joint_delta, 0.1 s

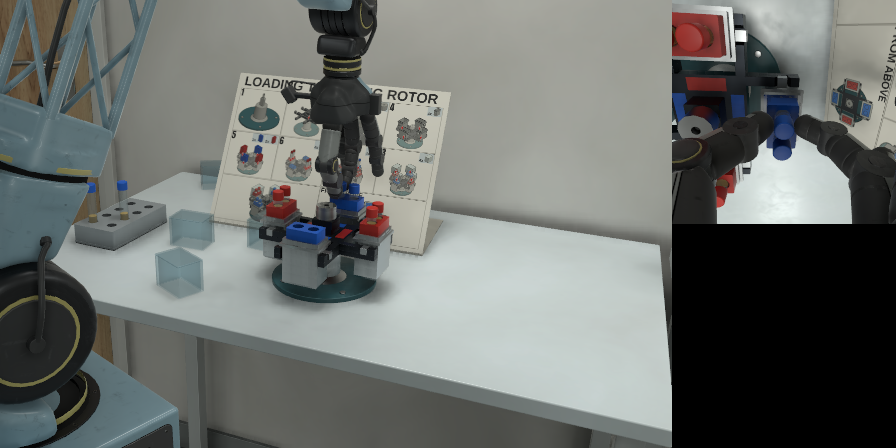R joints 5 18 18 104 -6 56 -4, 672 102 144, 5 1 -100, 95 32 5, 17, tips 0 -21 175, 30 101 174, 0 19 178, -30 96 176. Torso joints 321. Base. Camera -213 -663 514, 70 61 -36, 67 -74 3

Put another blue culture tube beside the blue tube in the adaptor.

R500500500500500500500506t500497500i500500500m500503500r500500500 B500500500
